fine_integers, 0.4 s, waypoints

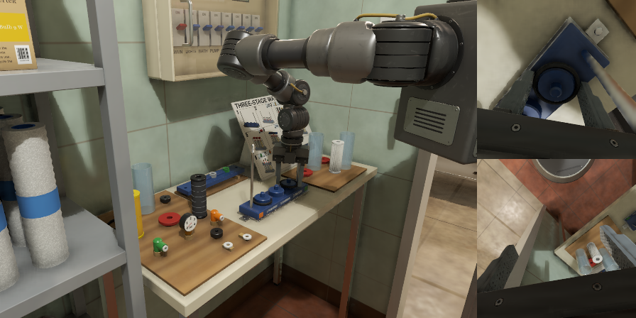R 291 -125 423, 0 0 -100, 0 100 0, 110. L 470 246 39, 1 0 -100, -52 -86 -1, 59. Base. Camera -445 726 481, 89 -30 -34, -31 -95 1
29107,-12548,42252,28,31414,23,11000,46974,24550,3854,-30204,8430,-58,5896,0,0,0

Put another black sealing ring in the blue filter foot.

29116,-12562,42249,28,31413,25,11000,46979,24571,3048,-30205,8435,-72,5290,-1,0,6
